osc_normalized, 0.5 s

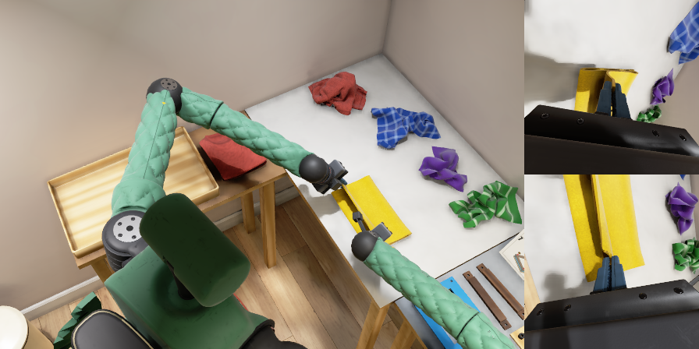R 689 -99 60, 64 17 -75, 76 -28 58, 3. L 771 103 65, 55 -20 -81, 76 -27 59, 4. Base. Camera -148 -445 1620, 40 41 -82, 67 -74 -4

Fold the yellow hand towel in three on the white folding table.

[-0.089, 0.026, -0.127, -0.047, -0.145, 0.003, 1.00, -0.080, 0.036, -0.161, -0.051, -0.139, -0.002, 0.89, 0.000, 0.000, 0.000]
